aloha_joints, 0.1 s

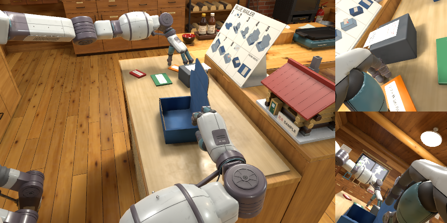R joints 70 46 -29 76 143 -75 -82, 767 -254 947, 8 82 -57, 6 57 82, 14, tips 21 41 153, 30 75 155, 6 76 155. L joints 96 38 -46 37 91 -75 -68, 933 472 811, 1 -1 -100, -58 81 -1, 108, tips 21 7 153, 30 -122 154, 5 -122 154. Torso joints 384. Base. Camera 538 -760 1388, 21 79 -57, 96 -26 -1
[1.683, 0.665, -0.798, 0.653, 1.583, -1.301, -1.180, 0.91, 0.021, 0.007, 0.153, 0.030, -0.122, 0.154, 0.005, -0.122, 0.154, 1.226, 0.800, -0.509, 1.323, 2.502, -1.316, -1.432, 0.12, 0.021, 0.041, 0.153, 0.030, 0.075, 0.155, 0.006, 0.076, 0.155, 0.384, 0.000, 0.000, 0.000]

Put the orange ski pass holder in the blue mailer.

[1.678, 0.663, -0.797, 0.649, 1.582, -1.297, -1.185, 0.91, 0.021, 0.006, 0.153, 0.030, -0.122, 0.154, 0.006, -0.122, 0.154, 1.225, 0.800, -0.509, 1.323, 2.502, -1.316, -1.432, 0.12, 0.021, 0.040, 0.154, 0.030, 0.075, 0.155, 0.006, 0.076, 0.155, 0.385, 0.000, 0.000, 0.000]
